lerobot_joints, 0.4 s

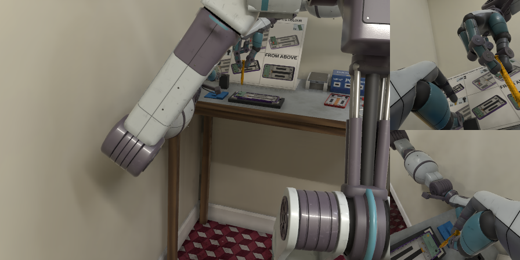R joints 112 12 -98 85 -63 49 130, 636 250 946, -1 7 -100, -34 94 7, 0, tips 22 48 152, 25 72 154, 9 56 79. L joints 15 33 1 108 21 10 26, 707 349 905, 88 -31 -36, -41 -10 -91, 12, tips 22 -35 154, 23 -82 155, 9 -54 92. Torso joints 463. Base. Camera -817 214 1254, 92 13 -37, 15 -99 3
{"right_j1.pos": 111.6, "right_j2.pos": 11.7, "right_j3.pos": -98.4, "right_j4.pos": 85.0, "right_j5.pos": -62.9, "right_j6.pos": 49.3, "right_j7.pos": 130.2, "right_grip.pos": 0, "right_thumb_x.pos": 21.6, "right_thumb_y.pos": 48.1, "right_thumb_z.pos": 152.4, "right_index_x.pos": 24.8, "right_index_y.pos": 71.5, "right_index_z.pos": 154.1, "right_middle_x.pos": 9.0, "right_middle_y.pos": 55.6, "right_middle_z.pos": 78.5, "left_j1.pos": 14.6, "left_j2.pos": 33.4, "left_j3.pos": 1.0, "left_j4.pos": 107.7, "left_j5.pos": 20.6, "left_j6.pos": 9.9, "left_j7.pos": 25.8, "left_grip.pos": 10, "left_thumb_x.pos": 21.5, "left_thumb_y.pos": -34.9, "left_thumb_z.pos": 153.6, "left_index_x.pos": 23.5, "left_index_y.pos": -81.7, "left_index_z.pos": 154.8, "left_middle_x.pos": 8.7, "left_middle_y.pos": -53.9, "left_middle_z.pos": 92.5, "t1.pos": 462.9, "forward.pos": 0.0, "left.pos": 0.0, "turn_left.pos": 0.0}

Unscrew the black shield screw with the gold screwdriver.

{"right_j1.pos": 110.8, "right_j2.pos": 11.0, "right_j3.pos": -97.7, "right_j4.pos": 83.3, "right_j5.pos": -61.7, "right_j6.pos": 51.6, "right_j7.pos": 127.2, "right_grip.pos": 0, "right_thumb_x.pos": 25.1, "right_thumb_y.pos": 64.1, "right_thumb_z.pos": 146.5, "right_index_x.pos": 27.2, "right_index_y.pos": 55.5, "right_index_z.pos": 148.1, "right_middle_x.pos": 9.0, "right_middle_y.pos": 55.6, "right_middle_z.pos": 78.4, "left_j1.pos": 14.6, "left_j2.pos": 33.4, "left_j3.pos": 1.0, "left_j4.pos": 107.7, "left_j5.pos": 20.6, "left_j6.pos": 10.0, "left_j7.pos": 25.9, "left_grip.pos": 11, "left_thumb_x.pos": 21.7, "left_thumb_y.pos": -34.7, "left_thumb_z.pos": 153.6, "left_index_x.pos": 23.4, "left_index_y.pos": -81.8, "left_index_z.pos": 154.8, "left_middle_x.pos": 8.6, "left_middle_y.pos": -54.2, "left_middle_z.pos": 92.8, "t1.pos": 462.9, "forward.pos": 0.0, "left.pos": 0.1, "turn_left.pos": 0.0}
